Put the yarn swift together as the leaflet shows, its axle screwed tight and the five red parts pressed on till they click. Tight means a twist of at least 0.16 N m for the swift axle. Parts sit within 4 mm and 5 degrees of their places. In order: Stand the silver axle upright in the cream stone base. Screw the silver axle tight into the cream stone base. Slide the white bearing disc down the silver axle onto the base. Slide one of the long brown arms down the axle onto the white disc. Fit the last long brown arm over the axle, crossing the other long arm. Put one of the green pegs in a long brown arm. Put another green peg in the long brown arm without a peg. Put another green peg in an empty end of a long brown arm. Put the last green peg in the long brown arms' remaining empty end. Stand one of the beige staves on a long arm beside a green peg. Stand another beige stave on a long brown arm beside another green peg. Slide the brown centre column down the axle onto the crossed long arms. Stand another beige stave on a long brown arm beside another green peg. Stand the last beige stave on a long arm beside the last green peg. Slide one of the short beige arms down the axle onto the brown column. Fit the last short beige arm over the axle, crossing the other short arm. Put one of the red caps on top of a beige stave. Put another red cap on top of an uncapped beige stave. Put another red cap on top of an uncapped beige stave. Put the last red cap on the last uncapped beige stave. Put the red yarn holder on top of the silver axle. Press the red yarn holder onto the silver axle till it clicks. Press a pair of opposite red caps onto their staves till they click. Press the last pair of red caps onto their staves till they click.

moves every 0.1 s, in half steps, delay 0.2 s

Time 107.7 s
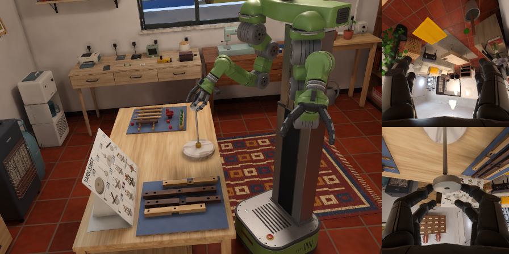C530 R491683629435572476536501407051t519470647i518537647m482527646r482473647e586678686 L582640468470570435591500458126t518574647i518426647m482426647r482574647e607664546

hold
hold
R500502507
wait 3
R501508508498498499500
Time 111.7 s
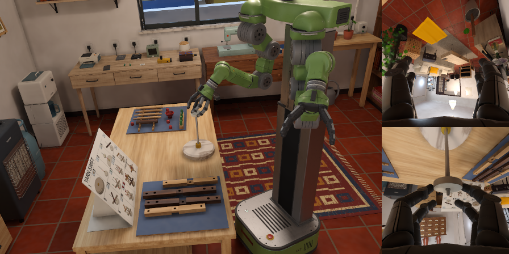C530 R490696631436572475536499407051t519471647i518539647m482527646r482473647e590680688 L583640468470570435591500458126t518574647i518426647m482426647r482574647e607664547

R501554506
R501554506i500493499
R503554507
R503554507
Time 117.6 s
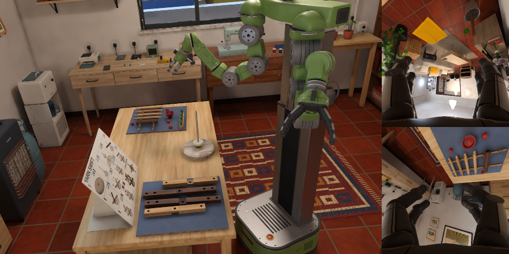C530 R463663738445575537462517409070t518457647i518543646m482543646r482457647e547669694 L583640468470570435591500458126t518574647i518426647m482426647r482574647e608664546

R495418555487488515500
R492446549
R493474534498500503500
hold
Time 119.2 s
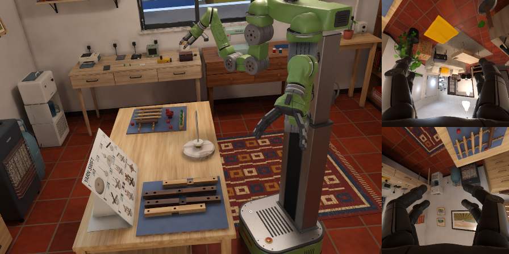C530 R492640766437569535452500412070t518457647i518543646m482543646r482457647e563658708 L553641465457570443580500440126t518574647i518426647m482426647r482574647e591665534

B502522451
B501515468
R494500495 B501508485
hold
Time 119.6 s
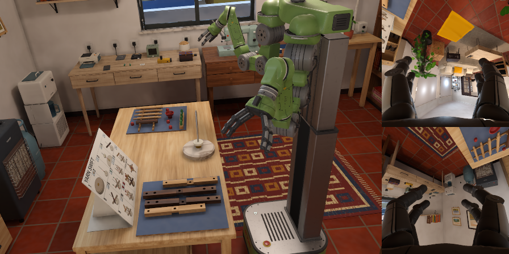C530 R519640774443569545438500422070t518457647i518543646m482543646r482457647e575658705 L527640467448570451569500427126t518574647i518426647m482426647r482574647e578665529

hold
hold
hold
hold
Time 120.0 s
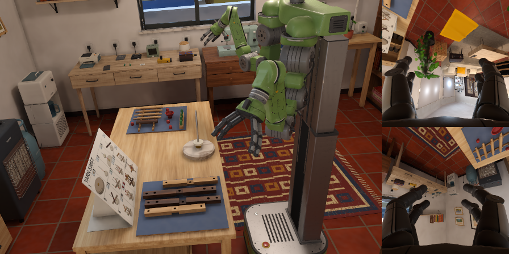C530 R519640774444569545437500422070t518457647i518543646m482543646r482457647e576658704 L526640467448570451568500427126t518574647i518426647m482426647r482574647e577665529

hold
L496520505501502498500t500498500i500502500m500502500r500498500
L493538520502504497500t500492500i500508500m500508500r500492500
L489558536504508491500t500488500i500512500m500512500r500488500
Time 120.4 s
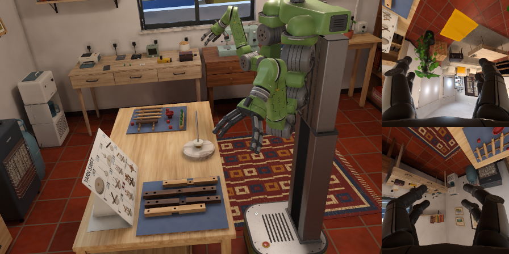C530 R519640775444569545437500422070t518457647i518543646m482543646r482457647e576658704 L526640468448570451568499427126t518574647i518426647m482426647r482574647e577665529

L485574548505512486500t500489500i500511500m500511500r500489500
L482592556507518480500t500492500i500511500m500511500r500489500
L478604558510524475500t500494500i500511500m500511500r500489500
L475608559511526474500t500495500i500511500m500511500r500489500
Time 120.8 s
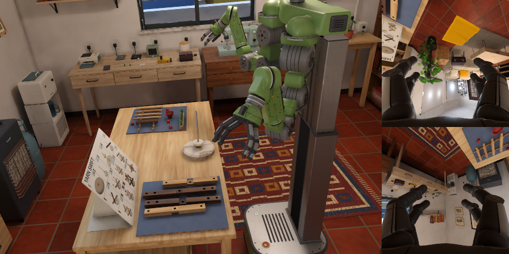C530 R519641775444569545437500422070t518457647i518543646m482543646r482457647e576658704 L522657477451576458561496421103t518560647i518441647m482441647r482559647e579672538

L474606557511526474500t500495500i500511500m500511500r500489500
L477606560513524472500t500493500i500511500m500511500r500489500
L478604561511524474500t500492500i500511500m500511500r500489500
L478602561510524475500t500491500i500511500m500511500r500489500
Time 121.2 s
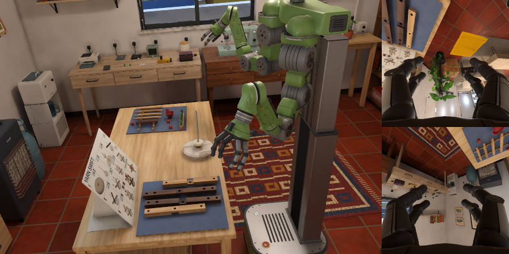C530 R519640774444569545437500422070t518457647i518543646m482543646r482457647e576658704 L517680490461588472545492411082t518553647i518454647m482454647r482546647e581677547

L477602562512524477500t500491500i500512500m500512500r500488500
L473602565513524475500t500491500i500512500m500512500r500488500
L469602567511524474500t500491500i500505500m500505500r500495500
L470600569511524474500t500489500i500506500m500506500r500494500
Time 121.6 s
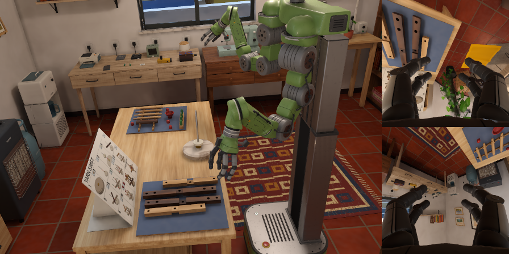C530 R519641775444569545437500422070t518457647i518543646m482543646r482457647e576658704 L513699502472595484530492405060t518542647i518466647m482466647r482534647e581681552

L471598571510526475500t500488500
L474602567511524478500t500494498i500513497m500513497r500487497
L477604560510522480500t500498500i500501500m500501500r500499500
L485596541509516484500t500498500i500498500m500498500r500502500
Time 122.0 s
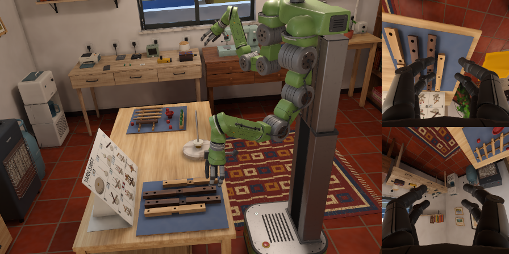C530 R519641775444569545437500422070t518457647i518543646m482543646r482457647e576658704 L506720517489599494511495401040t518529647i518473647m482473647r482527647e577683554

L495584521504510491500
L501564508502504497500
L503544502
L503522500
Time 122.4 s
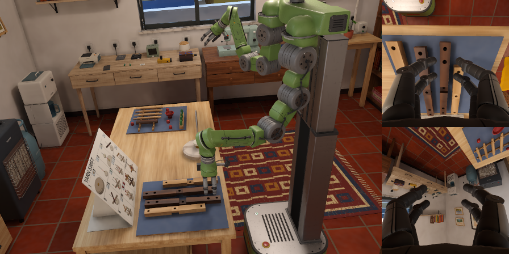C530 R519641775444569545437500422070t518457647i518543646m482543646r482457647e576658704 L504740525501600499500499400036t518527647i518474646m482474646r482526646e574685555

hold
hold
hold
hold
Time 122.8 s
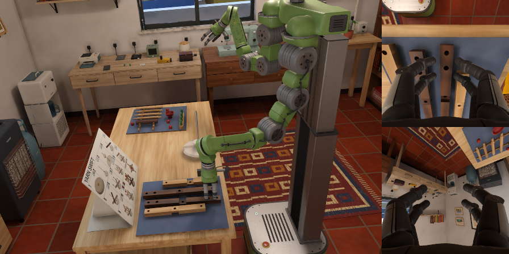C530 R519641775444569545437499422070t518457647i518543646m482543646r482457647e576658704 L504744525500600500500500400037t518526647i518474646m482474646r482526646e575686555

hold
L502498497
hold
hold
hold
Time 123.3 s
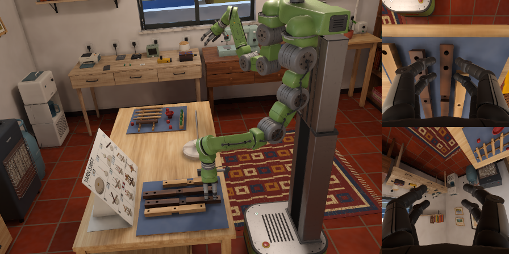C530 R519641775444569545437500422070t518457647i518543646m482543646r482457647e576658704 L504744525500600500500500400037t518526647i518474646m482474646r482526646e575686555

L508508496
L512516494
L511524495
L505524496
L502522497
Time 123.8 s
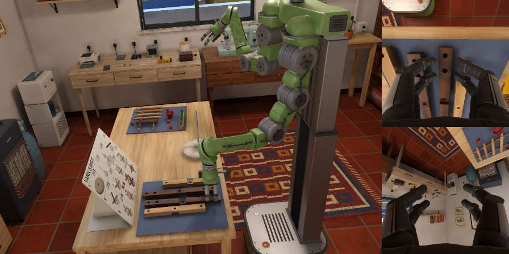C530 R519641775444569545437500422070t518457647i518543646m482543646r482457647e576658704 L505747524500600500500500400037t518526647i518474646m482474646r482526646e576686555

L503518500
L503512500
hold
hold
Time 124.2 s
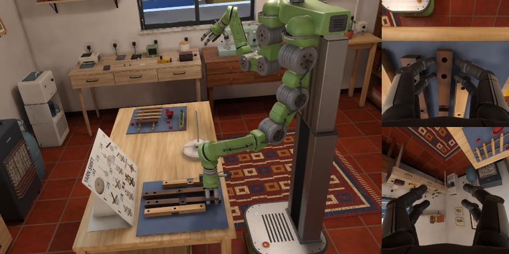C530 R519641775444569545437500422070t518457647i518543646m482543646r482457647e576658704 L505751524500600500500500400037t518526647i518474646m482474646r482526646e576687555

hold
Lt500495500i500505500m500505500r500495500
Li500510500r500490500
Lt500495500i500505500m500505500r500495500
Lt500495500i500500499m500505500r500495500
Lt500496499i500507498m500506499r500493498
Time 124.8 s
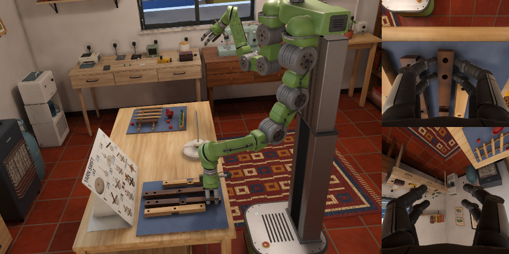C530 R519641775444569545437500422070t518457647i518543646m482543646r482457647e576658704 L505751524500600500500500400027t518521647i518477646m482478647r482521647e576687555

Lt500486494i500523491m500521492r500478491
Lt500477489i500536483m500534483r500466483
Lt500476488i500537481m500535481r500465481
Lt500477489i500536482m500534483r500465482
Lm500534483
Lt500477489m500534482
Li500536481r500465481
hold
L501492498
L500478500
L501466498
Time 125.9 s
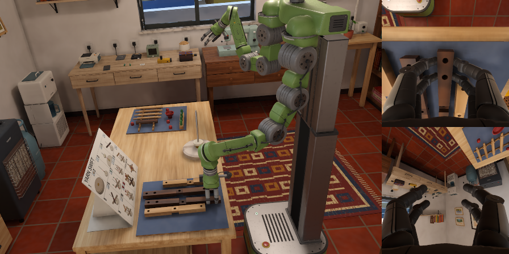C530 R519641775444569545437500422070t518457647i518543646m482543646r482457647e576658704 L505751524500600500500500400023t518519646i518480646m482480646r482519646e576687555

L501460498
L501468498t500476489i500537481m500535482r500464481
hold
L501494498
